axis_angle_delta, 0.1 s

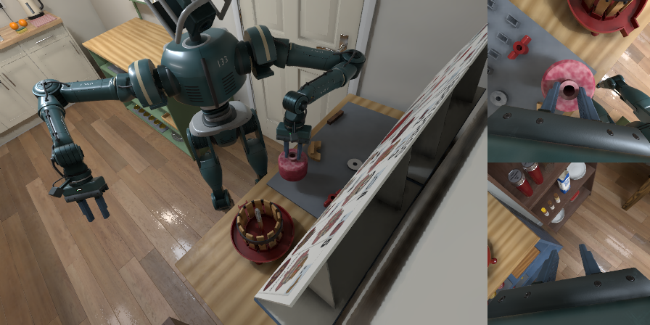R 408 -469 1059, 49 -6 -87, -13 -99 0, 40. L 360 208 989, 17 -12 -98, -58 -81 0, 34. Base. Camera 924 -15 1701, -64 5 -76, 26 95 -16

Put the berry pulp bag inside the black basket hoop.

right position: 0.0 0.0 0.0
left position: 0.4 -0.3 2.6; rotation: -0.39 -0.92 0.01 0.1; gripper: 0.0
base: 0.0 0.0 0.0
